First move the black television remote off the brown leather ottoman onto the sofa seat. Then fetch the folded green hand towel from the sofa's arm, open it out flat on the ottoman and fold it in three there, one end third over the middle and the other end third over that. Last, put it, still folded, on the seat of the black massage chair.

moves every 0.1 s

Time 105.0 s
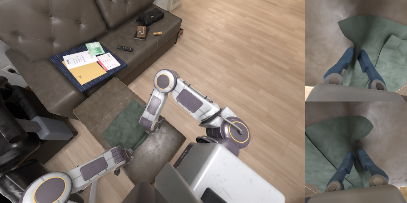C569 R499685270499600501573501432004e515586303 L463685231499600501427499568005e437579218

R495486505 L495486505
hold
hold
R500499500 L500499500
hold
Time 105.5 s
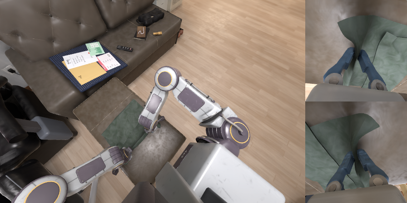C569 R498682271499600501573501432004e516583304 L462682232499600501427499568005e436575217

hold
hold
hold
hold
hold
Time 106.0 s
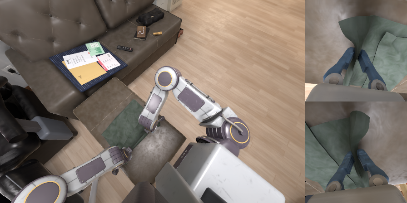C569 R498682271500600501573501432004e516583304 L462682232499600501427499568005e436575217

hold
hold
hold
R499499501 L499499501
R495495505 L495496504
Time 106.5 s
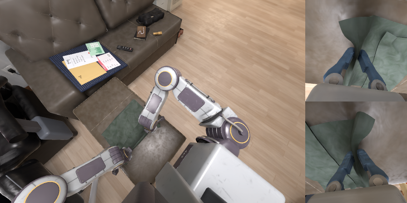C569 R497682271500600501573501432004e516583304 L462682232499600501427499568005e437575218

R490491512e506493505 L489491510
R480484521 L480485520
R471481529 L471482528
R463483536 L463484534e498488493
R459489540 L459489537e499496497
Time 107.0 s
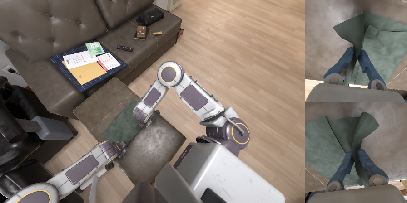C569 R488676280500600501573501432004e518578305 L453676241499600501427499568005e436570215

R457496542 L458496539e501504503
R456502541 L457502539e503511508
R459509538 L461510536e504520512
R464515533 L466516531500500500500
R470521528 L472523526
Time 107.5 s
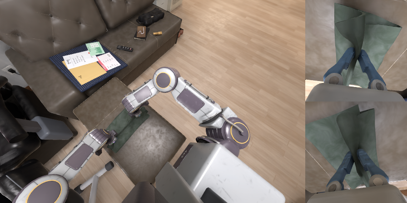C569 R472678295500600500573500432003e514581302 L437679256500600500427500568005e437575218

R475527524 L477528522
R479532520 L480532518
R481533518 L482533516
R484530514 L485531513
R488525511500500501512 L488526510500500501511
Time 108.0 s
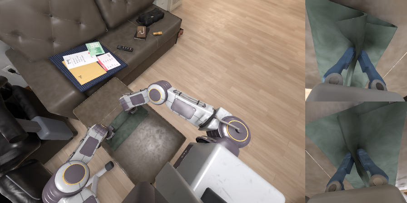C569 R464690303500600500573500432004e508593295 L430690263500600500427500569005e441589223

R492517507 L493517507
hold
hold
hold
R500501500 L500501500
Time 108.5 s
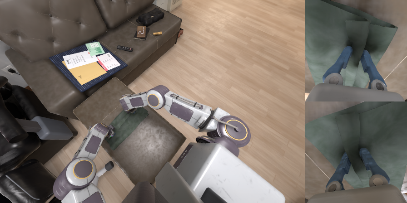C569 R463693304499600500573500432016e507599293 L428694264499600500427500569016e443594225

R500501500501500500504 L499501501501500500504
R497501504 L495500504
R492501508500500500506 L490500509500500500510
R487501513500500500500 L485500514
R482499516500500500506 L482498517500500500506
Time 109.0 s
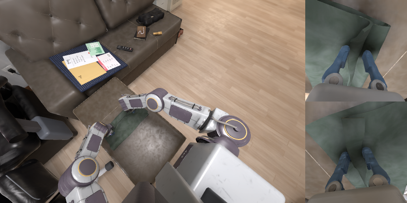C569 R460694307500600500573500431027e506601290 L425694267500600500427500569028e444596225

R482492516 L483490516
R485484514e495512485 L487480512500498500503
R498472509500502501500 L492474502500492501500
R512461504500504500500 L499474493500483500505
R529454498500508500500 L504479485500473500500
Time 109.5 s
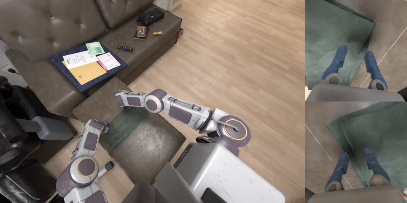C569 R459685312499600500570501429030e505601289 L421686269499600500421499561038e444594226

R541450493500510500500 L507483481500465500506
R549450491500511500500 L508487478500459500500
R552450492499512500500 L508489477500457500506e478486478
R553452492499513500500 L508491476500456499500e477490476
R554454493499513500500 L507491475500456499506e479493474
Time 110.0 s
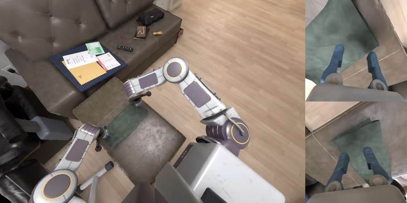C569 R478666309499600501558501419030e523579309 L424681261499600501400499510050e436586218

R552457493499513499500 L507491475499456499500e480494475
R547461494499511499500 L507491475499456499506
R537470495499509499500 L507492475499457499500
R527477496499507499500 L507491475500457500505
R516487497 L506492477500461500500
